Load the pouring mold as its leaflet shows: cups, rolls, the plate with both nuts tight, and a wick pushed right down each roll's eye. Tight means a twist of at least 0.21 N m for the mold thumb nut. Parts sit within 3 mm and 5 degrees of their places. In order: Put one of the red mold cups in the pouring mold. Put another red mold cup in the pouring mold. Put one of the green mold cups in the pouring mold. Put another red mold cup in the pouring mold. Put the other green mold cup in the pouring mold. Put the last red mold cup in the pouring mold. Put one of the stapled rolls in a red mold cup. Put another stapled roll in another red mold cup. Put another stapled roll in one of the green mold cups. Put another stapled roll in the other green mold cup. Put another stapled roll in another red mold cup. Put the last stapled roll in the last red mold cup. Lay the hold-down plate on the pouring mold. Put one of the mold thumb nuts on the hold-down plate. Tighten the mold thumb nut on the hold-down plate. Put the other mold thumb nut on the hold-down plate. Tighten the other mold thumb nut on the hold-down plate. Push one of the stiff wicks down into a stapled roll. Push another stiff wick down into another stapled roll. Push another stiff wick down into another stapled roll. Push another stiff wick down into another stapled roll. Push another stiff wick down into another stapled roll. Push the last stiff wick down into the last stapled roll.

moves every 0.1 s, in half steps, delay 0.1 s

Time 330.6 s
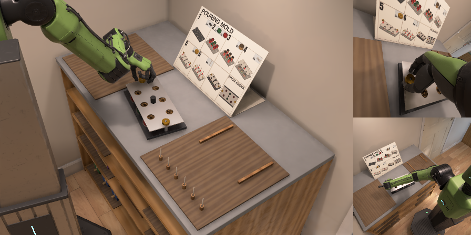C543 R463758585498600500600502497037t515521625i524572625m506573625r490540566e448691514

R496500500503404494500t500503499i499498500m500498500
R496502498505404491500t500506499i499490500m500490500
R496502498507408489500t500505500
R498502498505438493500i500496500m500495500
R498502500502478498500t500501500i500498500
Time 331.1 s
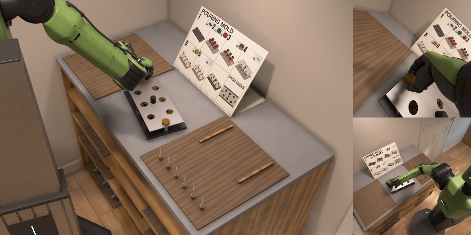C543 R462758585504600503565495575025t515525624i524566626m506566625r490540566e462684498

R500502502498528504500t501516495i499491497m499493497r500500498
R502500504495570509500t503526491i498486495m499488495r500500497
R502500502495590511500
R502500502497596508500t504528490i498486495m500487495r500500497
R504498500499598506500t505531488i498484495m500486494r500500497
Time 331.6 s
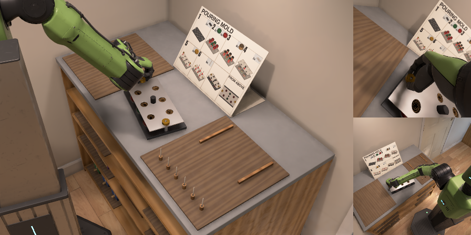C543 R462759585501600501585499553021t514527624i524563625m506563624r490541563e457687502

R502498500498598502500t506535485i497483494m500485493
R502500500498596498500m499485494r500501497
R500500500499596494500t506532488i497485495m499487495
R500500500497594490500t505529490i498487496m499489496r500501497
R500500500495590489500t505525492i498488496m500490496
